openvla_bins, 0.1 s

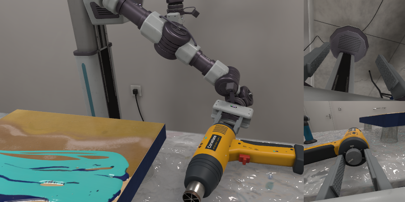R 188 84 689, -45 40 -80, -89 -27 37, 42. L 109 -236 1112, 9 91 41, -34 41 -84, 104. Camera 1169, -9 -91 -41

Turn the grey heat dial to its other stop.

128 128 127 128 128 128 103 128 128 128 128 128 128 255
